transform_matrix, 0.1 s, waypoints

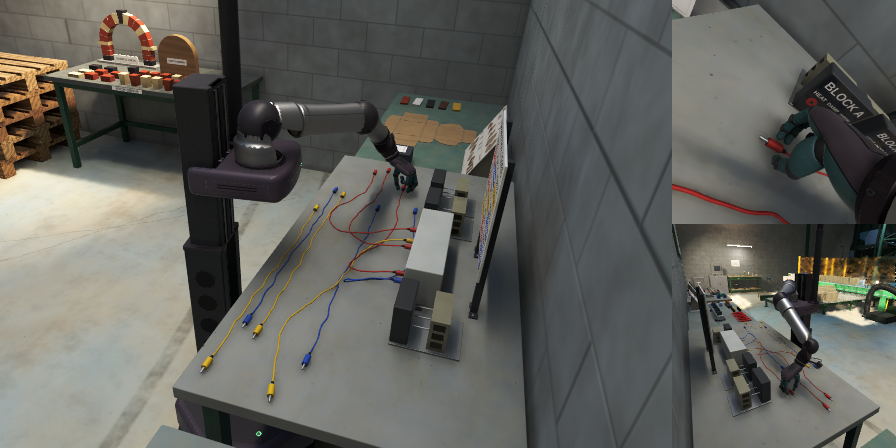R 484 542 15, 0 0 -100, 99 -16 0, 25, tips 15 27 124, 23 66 125, 6 66 125, -10 40 66, -21 40 59. Base. Camera 400 -1215 855, -9 86 -51, 99 13 5
matrix: 0.159 0.987 0.001 0.484 0.987 -0.159 0.001 0.542 0.001 0.001 -1.000 0.015; gripper: 0.025; thumb: 0.015 0.027 0.124; index: 0.023 0.066 0.125; middle: 0.006 0.066 0.125; ring: -0.010 0.040 0.066; little: -0.021 0.040 0.059
base: 0.000 0.000 0.000

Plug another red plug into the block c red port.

matrix: 0.162 0.987 -0.003 0.484 0.987 -0.162 -0.007 0.541 -0.007 -0.002 -1.000 0.013; gripper: 0.016; thumb: 0.015 0.032 0.124; index: 0.023 0.062 0.125; middle: 0.006 0.062 0.125; ring: -0.010 0.041 0.065
